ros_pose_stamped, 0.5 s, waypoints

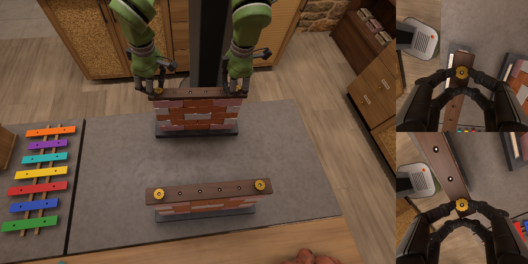R 599 -92 264, 0 0 -100, 99 -14 0, 18, tips 17 -17 146, 18 18 146, -18 5 141, -18 -5 141. L 545 151 265, 0 0 -100, 91 42 0, 19, tips 19 17 146, 18 -18 146, -18 -4 141, -18 6 142. Base. Camera 999 124 782, -47 -8 -88, -21 98 2
right_pose: {position: {x: 0.5987, y: -0.0923, z: 0.2637}, orientation: {x: -0.755, y: -0.656, z: 0.001, w: 0.002}}
right_gripper: {position: 0.0183}
right_thumb: {thumb_x: 0.0173, thumb_y: -0.0166, thumb_z: 0.1458}
right_index: {index_x: 0.0184, index_y: 0.0177, index_z: 0.1461}
right_middle: {middle_x: -0.0184, middle_y: 0.0053, middle_z: 0.1414}
right_ring: {ring_x: -0.0184, ring_y: -0.0045, ring_z: 0.1408}
left_pose: {position: {x: 0.5454, y: 0.1506, z: 0.2646}, orientation: {x: -0.538, y: -0.843, z: -0.001, w: 0.001}}
left_gripper: {position: 0.0186}
left_thumb: {thumb_x: 0.0190, thumb_y: 0.0168, thumb_z: 0.1458}
left_index: {index_x: 0.0184, index_y: -0.0179, index_z: 0.1460}
left_middle: {middle_x: -0.0184, middle_y: -0.0037, middle_z: 0.1414}
left_ring: {ring_x: -0.0184, ring_y: 0.0060, ring_z: 0.1419}
base: {forward: 0.0000, left: 0.0000, turn_left: 0.000}

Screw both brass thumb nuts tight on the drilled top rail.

right_pose: {position: {x: 0.5940, y: -0.0915, z: 0.2638}, orientation: {x: -0.837, y: -0.548, z: 0.002, w: -0.001}}
right_gripper: {position: 0.0042}
right_thumb: {thumb_x: 0.0185, thumb_y: 0.0112, thumb_z: 0.1311}
right_index: {index_x: 0.0144, index_y: -0.0223, index_z: 0.1221}
right_middle: {middle_x: -0.0184, middle_y: -0.0193, middle_z: 0.1261}
right_ring: {ring_x: -0.0184, ring_y: 0.0195, ring_z: 0.1256}
left_pose: {position: {x: 0.5397, y: 0.1499, z: 0.2647}, orientation: {x: -0.645, y: -0.764, z: 0.000, w: 0.001}}
left_gripper: {position: 0.0038}
left_thumb: {thumb_x: 0.0185, thumb_y: -0.0107, thumb_z: 0.1317}
left_index: {index_x: 0.0214, index_y: 0.0222, index_z: 0.1230}
left_middle: {middle_x: -0.0184, middle_y: 0.0207, middle_z: 0.1261}
left_ring: {ring_x: -0.0184, ring_y: -0.0199, ring_z: 0.1259}
base: {forward: -0.0005, left: -0.0002, turn_left: 0.000}
